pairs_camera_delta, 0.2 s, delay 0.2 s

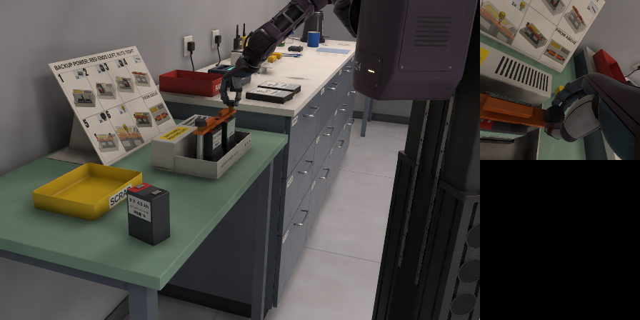R -25 -174 1411, -4 94 35, -72 -27 63, 24, tips 13 20 105, 21 57 105, 5 57 106, -8 34 55, -18 33 50. Base. Camera 484, 4 -93 -35

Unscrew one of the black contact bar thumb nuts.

position x=+1 y=+0 z=-1 rotation rx=+1.3 ry=-33.1 rz=-12.6 grip=-18 thumb thumb_x=+1 thumb_y=+23 thumb_z=-7 index index_x=-2 index_y=-11 index_z=-3 middle middle_x=+0 middle_y=-12 middle_z=-5 ring ring_x=+0 ring_y=+0 ring_z=-3 little little_x=+1 little_y=+0 little_z=-2 | base forward=+0 left=+0 turn_left=+0.0
